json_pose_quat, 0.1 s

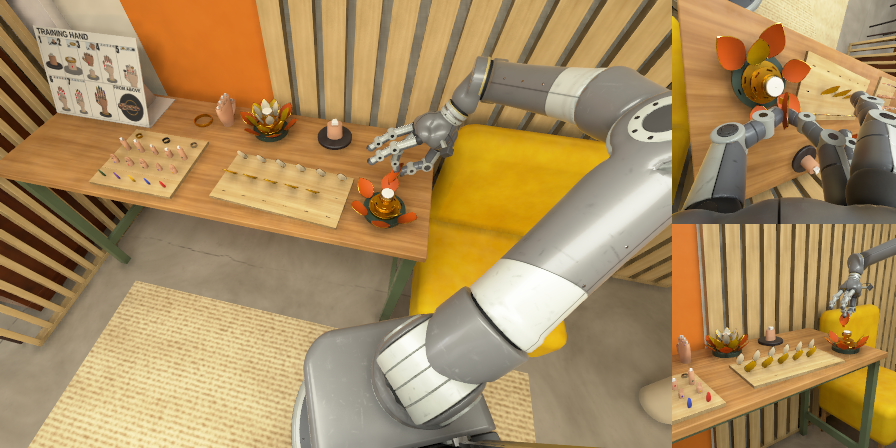R 567 -137 168, 0 53 -85, 24 83 51, 0, tips 0 -12 175, 30 95 176, 0 8 178, -30 94 176. Base. Head -10 56. Camera 10 144 772, 55 -10 -83, -17 -98 0
{"arm": {"position": [0.567, -0.137, 0.168], "rotation": [0.035, -0.116, -0.955, -0.271], "gripper": 0.000, "thumb": [0.000, -0.012, 0.175], "index": [0.030, 0.095, 0.176], "middle": [0.000, 0.008, 0.178], "ring": [-0.030, 0.094, 0.176]}, "base": [0.000, 0.000, 0.000], "head": [-0.175, 0.976]}

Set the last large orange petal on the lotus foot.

{"arm": {"position": [0.557, -0.187, 0.143], "rotation": [0.029, -0.017, -0.935, -0.352], "thumb": [0.000, -0.004, 0.172], "middle": [0.000, -0.007, 0.171]}, "head": [-0.177, 0.976]}
